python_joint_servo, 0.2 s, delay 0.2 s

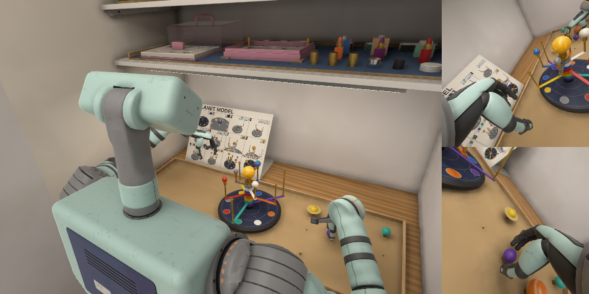R joints 26 39 -14 104 63 -89 40, 517 -257 36, 0 1 -100, 97 26 1, 40, tips 13 13 104, 20 65 106, 5 66 105. L joints 47 50 -14 98 102 -101 40, 531 235 196, -9 -15 -99, -87 50 0, 32, tips 13 -9 105, 13 -69 105, 5 -36 63. Torso joints 300. Base. Camera -220 -345 737, 72 50 -48, 54 -84 -6
right.servo_j([0.450, 0.674, -0.247, 1.813, 1.104, -1.553, 0.693])
right.gripper.move(0.040)
right.move_thumb(0.013, 0.013, 0.104)
right.move_index(0.020, 0.065, 0.106)
right.move_middle(0.005, 0.066, 0.105)
left.servo_j([0.813, 0.881, -0.244, 1.714, 1.785, -1.766, 0.690])
left.gripper.move(0.032)
left.move_thumb(0.013, -0.009, 0.105)
left.move_index(0.013, -0.069, 0.105)
left.move_middle(0.005, -0.036, 0.063)
torso.move(0.300)
base.move(0.000, 0.000, 0.000)

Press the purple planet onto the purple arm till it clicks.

right.servo_j([0.447, 0.674, -0.247, 1.816, 1.102, -1.553, 0.694])
right.gripper.move(0.028)
right.move_thumb(0.013, 0.019, 0.104)
right.move_index(0.020, 0.059, 0.106)
right.move_middle(0.005, 0.061, 0.105)
left.move_index(0.013, -0.070, 0.105)
